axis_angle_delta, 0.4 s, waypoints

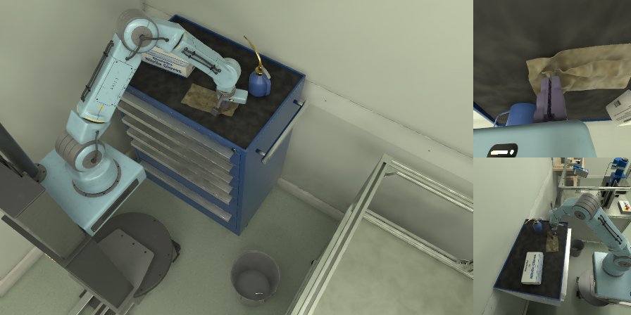R 540 -217 997, 11 11 -99, -39 92 6, 2. Base. Camera -229 -741 2095, 46 27 -85, 55 -84 2

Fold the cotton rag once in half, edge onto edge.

position: -0.9 -0.7 -1.4; rotation: 0.16 0.02 -0.99 8.4; gripper: 0.0
